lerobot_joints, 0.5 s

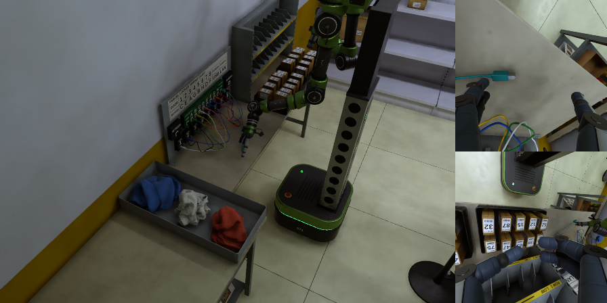R joints 39 -17 143 -1 -108 -138, 299 -322 367, 10 46 -88, -24 87 43, 22, tips 0 -20 130, 12 18 131, -12 19 130. L joints 14 -6 74 -55 -76 -52, 382 421 59, 18 29 -94, -47 86 18, 126, tips 0 75 145, 12 -74 146, -12 -74 146. Torso joints 811. Base. Camera -316 1896 1490, 35 -66 -67, -88 -48 1
{"right_j1.pos": 38.8, "right_j2.pos": -16.6, "right_j3.pos": 142.8, "right_j4.pos": -0.8, "right_j5.pos": -107.8, "right_j6.pos": -137.6, "right_grip.pos": 17, "right_thumb_x.pos": 0.0, "right_thumb_y.pos": -20.0, "right_thumb_z.pos": 129.5, "right_index_x.pos": 11.5, "right_index_y.pos": 18.4, "right_index_z.pos": 130.6, "right_middle_x.pos": -11.5, "right_middle_y.pos": 19.1, "right_middle_z.pos": 130.4, "left_j1.pos": 14.0, "left_j2.pos": -6.0, "left_j3.pos": 74.5, "left_j4.pos": -55.3, "left_j5.pos": -75.6, "left_j6.pos": -51.8, "left_grip.pos": 100, "left_thumb_x.pos": 0.0, "left_thumb_y.pos": 74.8, "left_thumb_z.pos": 145.4, "left_index_x.pos": 11.5, "left_index_y.pos": -73.9, "left_index_z.pos": 146.1, "left_middle_x.pos": -11.5, "left_middle_y.pos": -74.3, "left_middle_z.pos": 146.1, "t1.pos": 811.4, "forward.pos": 0.0, "left.pos": 0.0, "turn_left.pos": 0.0}

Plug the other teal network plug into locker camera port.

{"right_j1.pos": 38.8, "right_j2.pos": -16.6, "right_j3.pos": 142.7, "right_j4.pos": -0.8, "right_j5.pos": -107.8, "right_j6.pos": -137.6, "right_grip.pos": 17, "right_thumb_x.pos": 0.0, "right_thumb_y.pos": -20.2, "right_thumb_z.pos": 129.6, "right_index_x.pos": 11.5, "right_index_y.pos": 18.7, "right_index_z.pos": 130.7, "right_middle_x.pos": -11.5, "right_middle_y.pos": 19.2, "right_middle_z.pos": 130.5, "left_j1.pos": 25.3, "left_j2.pos": -8.3, "left_j3.pos": 74.6, "left_j4.pos": -51.9, "left_j5.pos": -56.1, "left_j6.pos": -54.6, "left_grip.pos": 100, "left_thumb_x.pos": 0.0, "left_thumb_y.pos": 75.1, "left_thumb_z.pos": 145.2, "left_index_x.pos": 11.5, "left_index_y.pos": -74.4, "left_index_z.pos": 146.5, "left_middle_x.pos": -11.5, "left_middle_y.pos": -74.9, "left_middle_z.pos": 146.5, "t1.pos": 811.4, "forward.pos": 0.2, "left.pos": 0.0, "turn_left.pos": 0.0}
